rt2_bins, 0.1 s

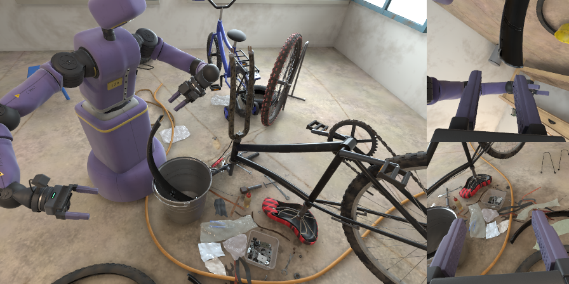R 473 -370 590, 72 64 -26, 67 -75 0, 68. L 375 58 647, -43 -67 -60, 90 -25 -37, 32. Camera 941 -456 1158, -43 59 -68, 79 61 3

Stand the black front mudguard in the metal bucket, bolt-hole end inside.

0 128 128 128 128 128 128 1 132 131 141 128 128 128 119
